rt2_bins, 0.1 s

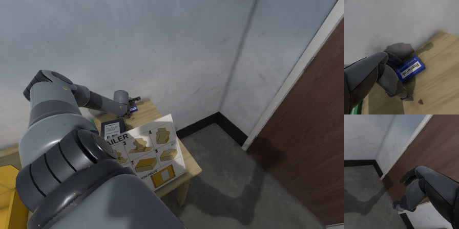R 545 -244 352, 8 2 -100, 97 25 9, 57, tips 17 10 123, 27 83 124, 6 84 125, -16 83 121. L 396 732 16, 0 0 -100, -31 -95 0, 76, tips 16 -1 124, 28 -93 124, 6 -94 124, -17 -92 121. Base. Head 43 46. Camera 109 55 674, 51 48 -72, 68 -73 0

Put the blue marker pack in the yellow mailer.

0 128 128 128 128 128 128 105 128 128 128 128 128 128 128 128 128 128 128 128 128 128 128 128 128 128 53 128 128 128 128 128 128 128 128 128 128 128 128 128 128 128 128 128
